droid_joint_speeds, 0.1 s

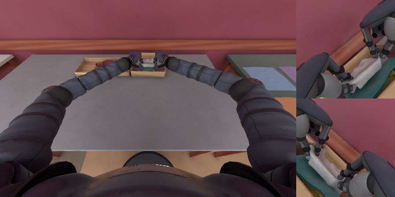R joints 74 28 -87 76 16 -28 67, 751 -55 76, 51 21 -83, 76 33 55, 0, tips 17 37 125, 25 50 126, 6 49 125, -10 43 56, -22 42 51. L joints 67 27 -76 76 17 -30 58, 751 53 76, 51 -22 -83, -77 30 -56, 1, tips 14 -36 126, 24 -50 126, 5 -52 126, -10 -43 56, -22 -42 51. Torso joints 604. Base. Head 0 54. Camera 123 0 506, 58 0 -81, 0 -100 0

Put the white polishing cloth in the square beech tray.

[0.11, 0.06, -0.18, 0.12, 0.15, -0.07, 0.09, 1.00, 0.000, 0.000, 0.000, 0.000, 0.000, 0.000, 0.000, 0.000, 0.000, 0.000, 0.000, 0.000, 0.000, 0.000, 0.000, 0.03, 0.05, -0.06, 0.11, 0.17, -0.12, -0.02, 1.00, 0.000, 0.000, 0.000, 0.000, 0.000, 0.000, 0.000, 0.000, 0.000, 0.000, 0.000, 0.000, 0.000, 0.000, 0.000, 0.006, 0.000, 0.000, 0.00, 0.00, 0.00]
